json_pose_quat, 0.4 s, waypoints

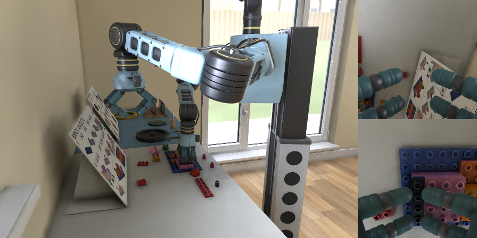R 295 13 33, 4 1 -100, 31 -95 0, 9, tips 19 -13 109, 19 12 109, -19 12 109, -19 -12 109. L 422 337 315, 0 0 -100, 86 50 0, 28, tips 19 22 109, 19 -22 109, -19 -22 109, -19 22 109. Base. Camera 211 1041 511, 10 -96 -27, -99 -10 -1
{"right": {"position": [0.295, 0.013, 0.033], "rotation": [0.003, -0.987, -0.158, -0.022], "gripper": 0.009, "thumb": [0.019, -0.013, 0.109], "index": [0.019, 0.012, 0.109], "middle": [-0.019, 0.012, 0.109], "ring": [-0.019, -0.012, 0.109]}, "left": {"position": [0.422, 0.337, 0.315], "rotation": [0.002, 0.498, 0.867, -0.002], "gripper": 0.028, "thumb": [0.019, 0.022, 0.109], "index": [0.019, -0.022, 0.109], "middle": [-0.019, -0.022, 0.109], "ring": [-0.019, 0.022, 0.109]}, "base": [0.000, 0.000, 0.000]}

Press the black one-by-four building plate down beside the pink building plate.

{"right": {"position": [0.288, 0.023, 0.029], "rotation": [0.002, -0.987, -0.158, 0.001], "gripper": 0.015, "thumb": [0.019, -0.016, 0.109], "index": [0.019, 0.016, 0.109], "middle": [-0.019, 0.016, 0.109], "ring": [-0.019, -0.015, 0.109]}}
